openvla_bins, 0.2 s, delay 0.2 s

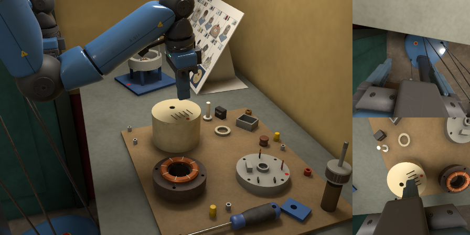R 18 -59 882, 8 82 56, 30 52 -80, 0. L -389 -144 1149, 1 86 51, 27 49 -83, 94. Base. Camera 1406, -1 -86 -51

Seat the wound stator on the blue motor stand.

125 162 100 125 153 148 0 128 128 128 128 128 128 255 128 128 128
